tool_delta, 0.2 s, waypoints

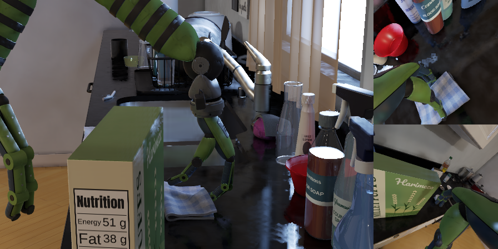R -219 241 612, 0 100 0, 78 0 -63, 118, tips 15 -28 141, 23 110 144, 6 110 144. L 4 451 1145, -53 85 0, -85 -53 -1, 55, tips 15 -6 146, 23 -76 144, 6 -76 144. Camera 1408, 0 27 96, 100 0 0

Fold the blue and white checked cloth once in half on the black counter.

R500500500500500500500 L499495493500500500499t500501500i500500500m500500500
